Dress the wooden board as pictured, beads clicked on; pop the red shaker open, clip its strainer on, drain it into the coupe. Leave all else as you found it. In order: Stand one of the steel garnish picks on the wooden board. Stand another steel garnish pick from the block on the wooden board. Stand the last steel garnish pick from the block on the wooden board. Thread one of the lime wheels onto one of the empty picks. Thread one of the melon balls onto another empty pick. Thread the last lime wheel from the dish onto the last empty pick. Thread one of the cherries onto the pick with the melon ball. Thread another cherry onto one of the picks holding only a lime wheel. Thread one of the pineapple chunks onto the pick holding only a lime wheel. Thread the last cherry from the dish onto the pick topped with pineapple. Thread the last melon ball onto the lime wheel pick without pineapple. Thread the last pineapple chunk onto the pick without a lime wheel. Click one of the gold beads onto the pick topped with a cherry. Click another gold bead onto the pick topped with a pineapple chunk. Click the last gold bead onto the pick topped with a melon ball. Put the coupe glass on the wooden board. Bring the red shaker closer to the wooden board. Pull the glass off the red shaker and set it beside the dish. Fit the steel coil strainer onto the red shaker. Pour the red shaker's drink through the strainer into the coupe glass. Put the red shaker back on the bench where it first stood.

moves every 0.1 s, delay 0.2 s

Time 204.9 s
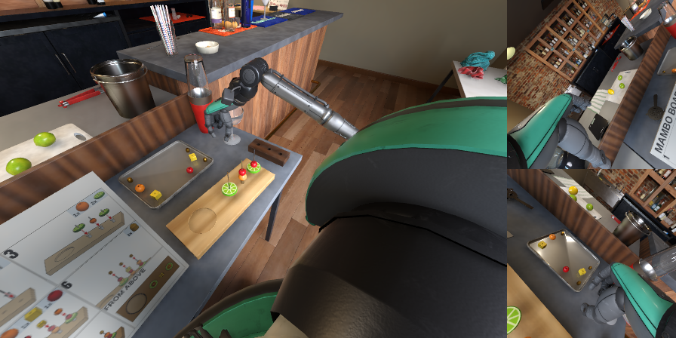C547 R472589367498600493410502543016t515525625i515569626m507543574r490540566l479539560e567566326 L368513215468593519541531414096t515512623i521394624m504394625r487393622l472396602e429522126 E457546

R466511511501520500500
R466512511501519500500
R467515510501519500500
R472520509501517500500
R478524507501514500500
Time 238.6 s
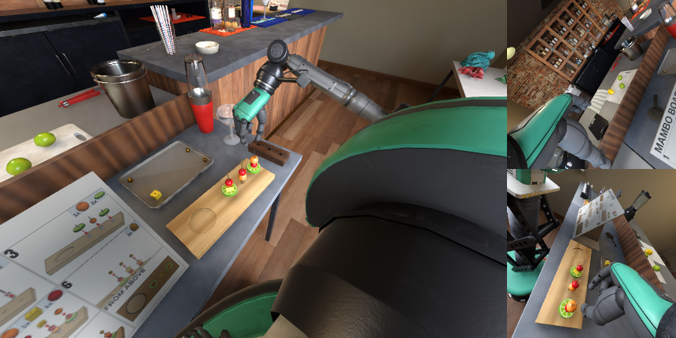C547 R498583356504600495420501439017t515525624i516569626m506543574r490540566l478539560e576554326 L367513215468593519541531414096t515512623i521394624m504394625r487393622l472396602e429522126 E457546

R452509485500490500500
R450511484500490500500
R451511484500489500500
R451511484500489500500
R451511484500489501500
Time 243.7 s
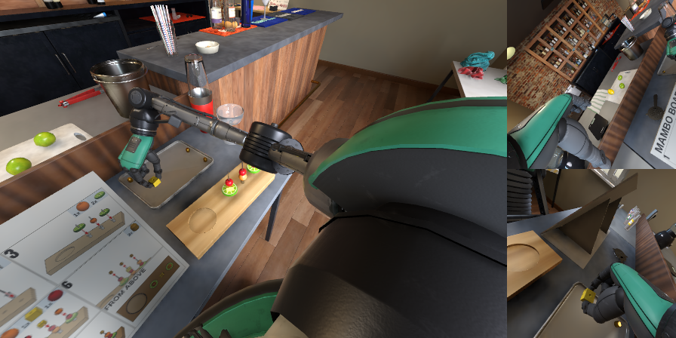C547 R428604334506600498455501411009t515529624i515562626m506545565r490542558l478541553e507565326 L368513215469593519541531414096t515512623i521394624m504394625r487393622l472396602e429522126 E457546

R549479509499513500500
R549479509499513500500
R549479509499514499500
R549480509499514499500e553492503
R549480509500514499500
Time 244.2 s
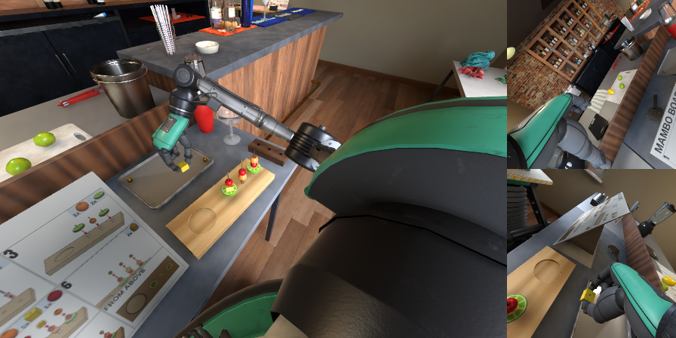C547 R453592339505600497435501424009t515529624i515562626m506545565r490542558l478541553e534569331 L367513215468593519541531414096t515512623i521394624m504394625r487393622l472396602e429522126 E457546

R549479509500513499500
R548479509499513500500
R546483509499512500500
R541488508499511499500
R533497506499509499500
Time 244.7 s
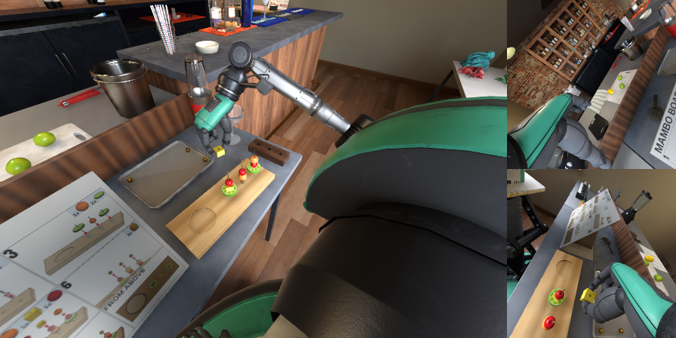C547 R479581343504600495418501442009t515529624i515562626m506545565r490542558l478541553e563562330 L368513215469593519541531414096t515512623i521394624m504394625r487393622l472396602e429522126 E457546

R523509505500508500500
R514517503500505500500
R507519501
R502515501500501499500
hold
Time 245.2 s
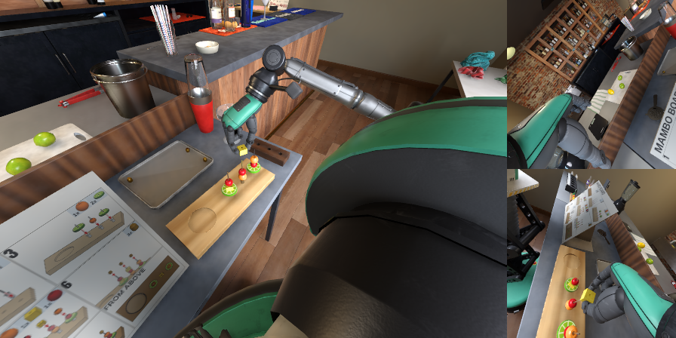C547 R492584345504600494411500454009t515529624i515562626m506545565r490542558l478541553e581551323 L368513215468593519541531414096t515512623i521394624m504394625r487393622l472396602e429522126 E457546

R500501500
hold
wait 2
R498503499
R496506499
R497507499
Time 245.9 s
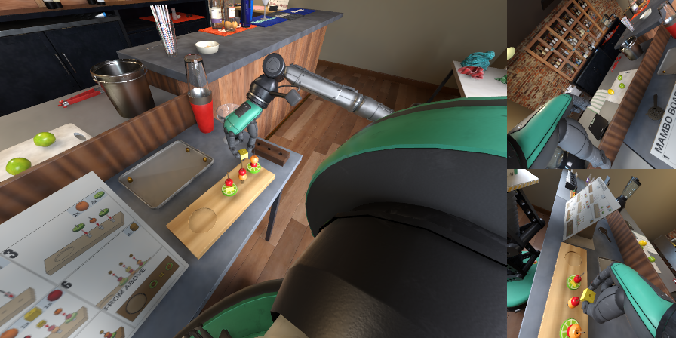C547 R493587345504600494411501455009t515529624i515562626m506545565r490542558l478541553e582552322 L368513215468593519541531414096t515512623i521394624m504394625r487393622l472396602e429522126 E457546

R499507499
R500506499
R500505500
R500503500
hold
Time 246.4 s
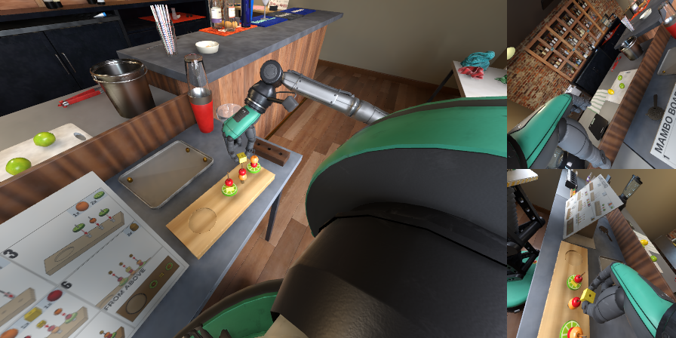C547 R492590345504600494411501455009t515529624i515562626m506545565r490542558l478541553e582554322 L368513215468593519541531414096t515512623i521394624m504394625r487393622l472396602e429522126 E457546

hold
hold
hold
R500506500
R500513501
R500517501
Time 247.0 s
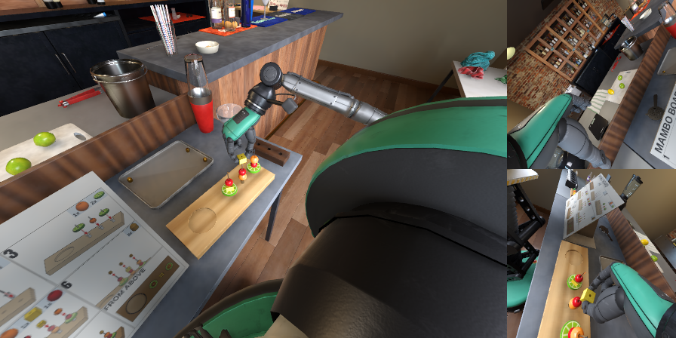C547 R491591345504600494411501455009t515529624i515562626m506545565r490542558l478541553e582554322 L368513215468593519541531414096t515512623i521394624m504394625r487393622l472396602e429522126 E457546

R501516500
R501514499
R500511500
R500506500
hold
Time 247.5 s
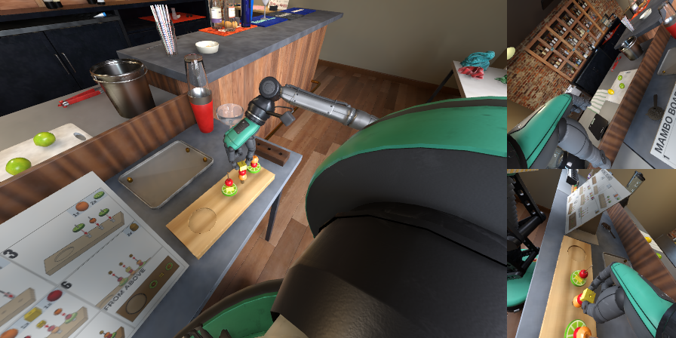C547 R492600345504600494411501455009t515529624i515562626m506545565r490542558l478541553e582556321 L368513215468593519541531414096t515512623i521394624m504394625r487393622l472396602e429522126 E457546

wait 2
R500500500
Rt500504499i501497499
Rt501500500i500499500
Rt500499500i500501500
Rt500498500i499501500
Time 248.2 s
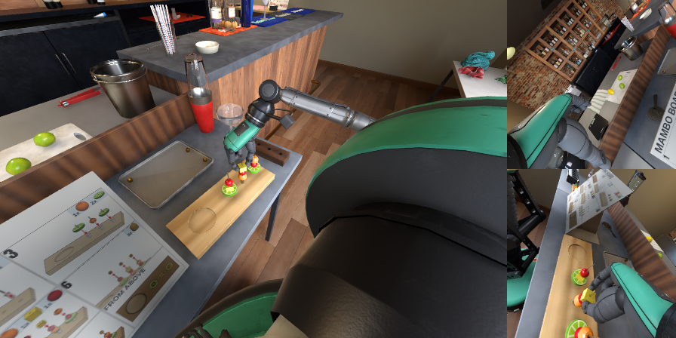C547 R492600345504600494411501455010t515529624i516563626m506545565r490542558l478541553e582557321 L368513215468593519541531414096t515512623i521394624m504394625r487393622l472396602e429522126 E457546

Rt500498500i500502500
Rt500497500i500503500
Ri500504500m500500501r500500501l500500501
Rt500499500m500501503r500498503
Rm500499506r500498504l500500502
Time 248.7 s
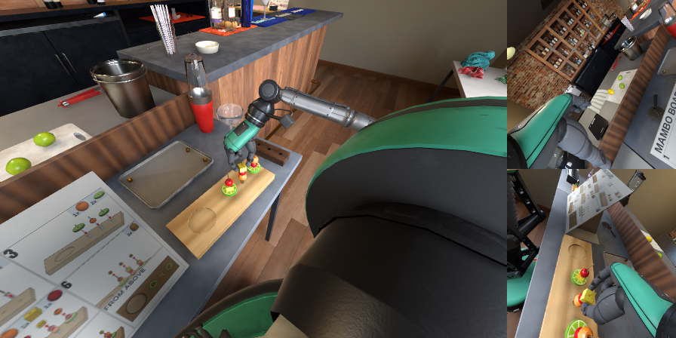C547 R492600345504600494411501455015t515525624i515566626m506545565r490542558l478541553e582557321 L368513215468593519541531414096t515512623i521394624m504394625r487393622l472396602e429522126 E457546

Rt500501500m500499506r500499503l501498503
R500494500m500500503r500500502l501498503
R500485500m500500502r500500502l501499503
R499475500m500500502r500500502l500500502
R498468500500501501500r500500502l500500502
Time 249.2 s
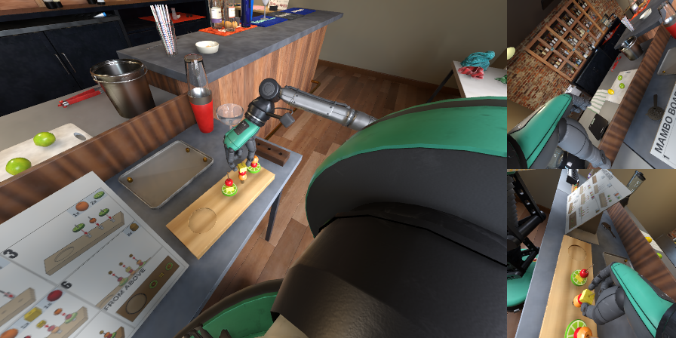C547 R492599345504600494411501455016t515526624i515568626m507544571r490541562l479539556e582556321 L368513215468593519541531414096t515512623i521394624m504394625r487393622l472396602e429522126 E457546

R494470501499504501500m500500502r500500502
R487479501498507502500r500500502l500500502
R475487502498510504500
R462491503498514506500
R453495504497516506500
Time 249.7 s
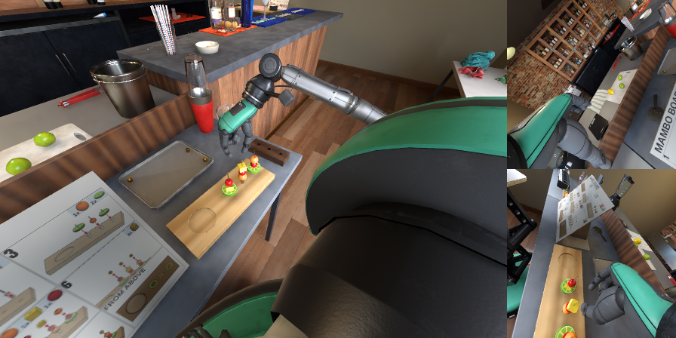C547 R487585345501600493408498461015t515526624i515568626m507544574r490540565l479539559e580554323 L368513215468593519541531414096t515512623i521394624m504394625r487393622l472396602e429522126 E457546

R449500503496517506500
R447505501496517505500
R446510499495516504500
R446513498494516504500
R447516498494516503500
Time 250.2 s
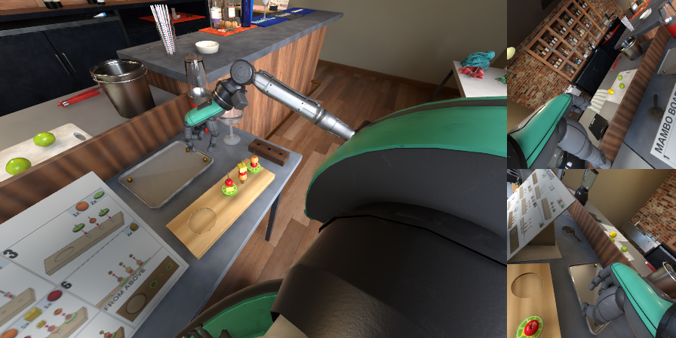C547 R461585346489599487401488489015t515526624i515568626m507544574r490541566l478539560e566565327 L368513215468593519541531414096t515512623i521394624m504394625r487393622l472396602e429522126 E457546

R448518498494515501500
R448519498493515500500
R448518499493516500500
R448518501494516499500
R448518503495516498500
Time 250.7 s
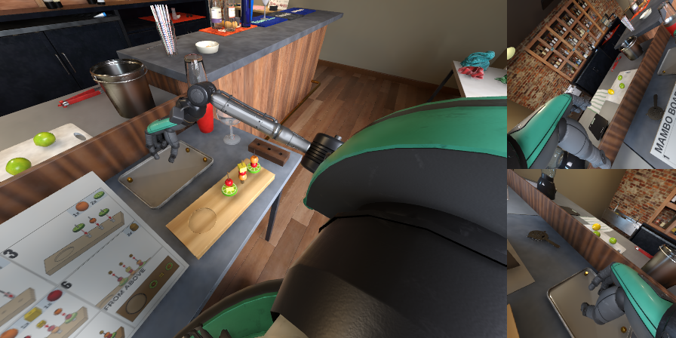C547 R433593345483596478403487518015t515526624i515568626m507544574r490541566l478539560e544574328 L368513215468593519541531414096t515512623i521394624m504394625r487393622l472396602e429522126 E457546

R447517504495516497500
R449517505495516496500
R453518506495516495500
R463517505497514496500
R477515503498511498500
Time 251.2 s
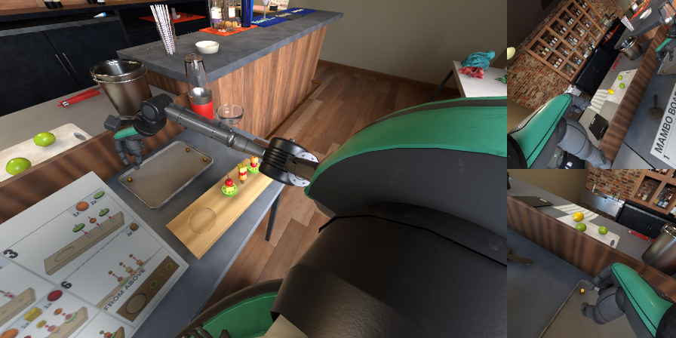C547 R405601347482594472411496546015t515526624i515568626m507544574r490541566l478539560e518575325 L368513215468593519541531414096t515512623i521394624m504394625r487393622l472396602e429522126 E457546

R489511502499507499500
hold
hold
R501501500
hold
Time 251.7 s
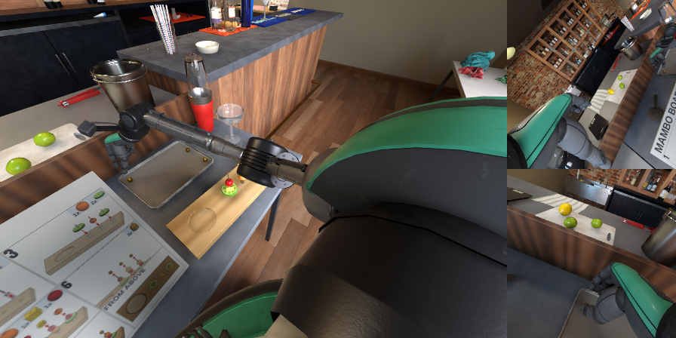C547 R396606348481594471418501557015t515526624i515568626m507544574r490541566l478539560e505572321 L368513215468593519541531414096t515512623i521394624m504394625r487393622l472396602e429522126 E457546

hold
R500509500t500502500i500498500
R501518501t500504499i501494498r500500499l500500499
R501525501t500502500i500498500r500499500
R501526500l501500500
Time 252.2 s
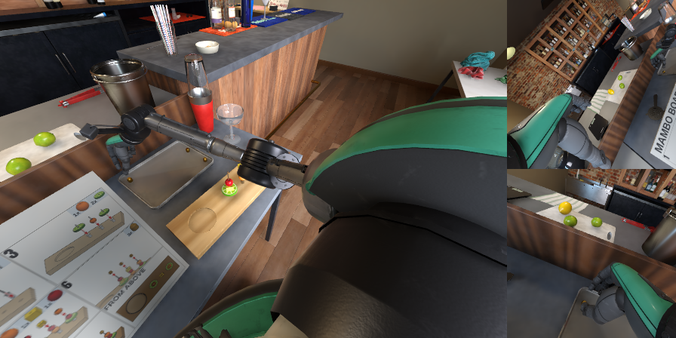C547 R396609348481594471418501557014t516527624i515567626m507544574r490541566l478539560e506572320 L368513215468593519541531414096t515512623i521394624m504394625r487393622l472396602e429522126 E457546

R500522499r500500501
R500515500
R500508500
hold
hold
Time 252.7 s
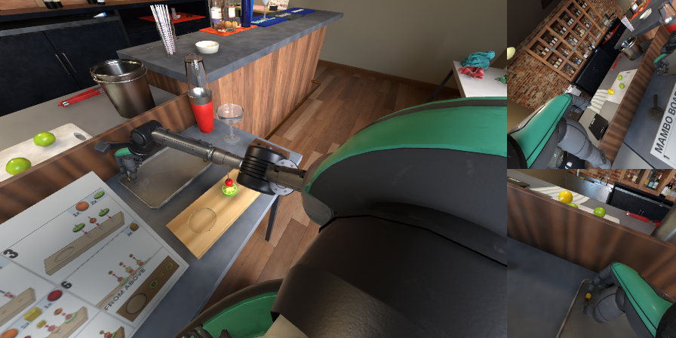C547 R396620349481594471418501557012t515528624i515566626m507544574r490540566l479539560e505575318 L368513215468593519541531414096t515512623i521394624m504394625r487393622l472396602e429522126 E457546

Ri500500499
Rt499503500i500495500
Rt499505500i500494500
Rt500505500
Rt500505500i501493500
Rt500505500i501494500
Rt501503499i501495498r500500499
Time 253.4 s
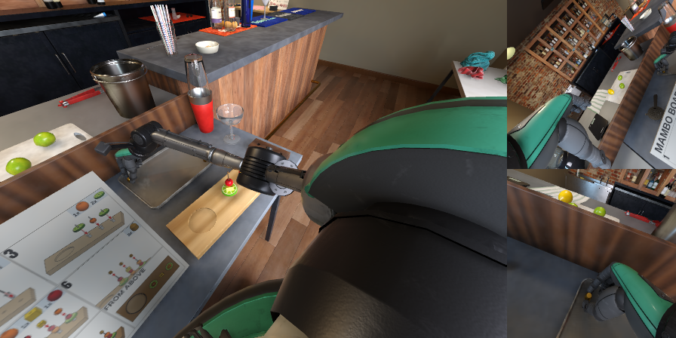C547 R396620349481594472418500557005t515532625i515561626m507544574r490540566l479539560e505575318 L368513215468593519541531414096t515512623i521394624m504394625r487393622l472396602e429522126 E457546

Rt501507497i501492496m500500497r500500497l500500498
Rt501506497i501494497l500500497
Rt500505499i500497499m500500497r500500497
Rm500500497r500500497l500500498
Rm500500497l500501498
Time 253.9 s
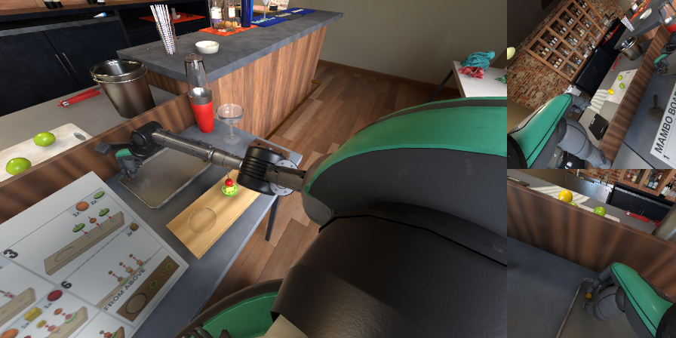C547 R396620349481594471418501557004t515533624i516558625m507544571r490540564l479539557e505575318 L368513215468593519541531414096t515512623i521394624m504394625r487393622l472396602e429522126 E457546

Rt500504499r500501498
hold
R500498500
R500490500
R501482500
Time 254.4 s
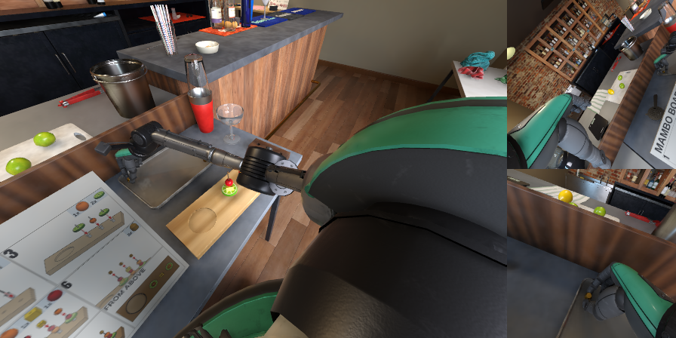C547 R396620349481594471418501557004t515533624i516559625m507544568r490541561l479540555e505575318 L368513215468593519541531414096t515512623i521394624m504394625r487393622l472396602e429522126 E457546

R506477499500498500500
R513475497501495500500
R526475493501491501500e528502513
R538477490501488502500
R547479488500486502500
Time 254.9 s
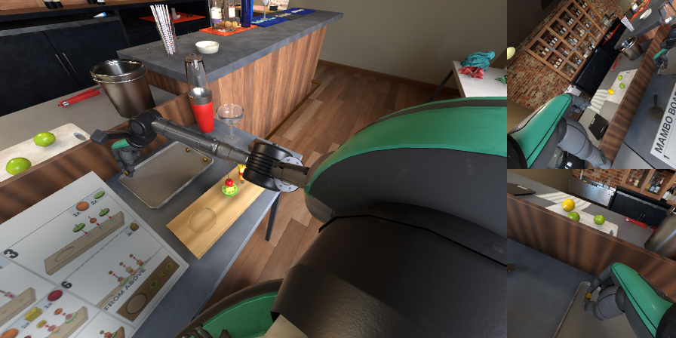C547 R400610348482594472415500553004t515533624i516559625m507544568r490541561l479540555e509575320 L368513215468593519541531414096t515512623i521394624m504394625r487393622l472396602e429522126 E457546

R550479487500485502500t501505499i501495499l500500499
R551479486501485502500t501507498i501494498m500500499r499501499
R551479486501485501500i501493498m500500498r499501498l500501499
R550478487500485501500t501507498l500501499
R550477489499485501500m500500498
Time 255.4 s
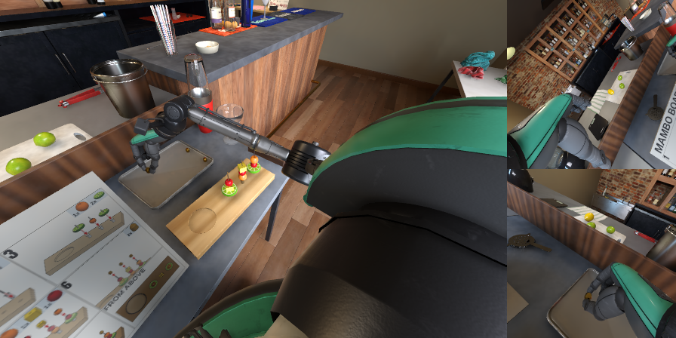C547 R425599341485594471405495531003t515533624i516559625m507544568r490541560l478540554e532577326 L367513215468593519541531414096t515512623i521394624m504394625r487393622l472396602e429522126 E457546

R551478490499484500500
R552480492499483499500
R553483495499482498500
R554485497499482497500
R553488498498482496500
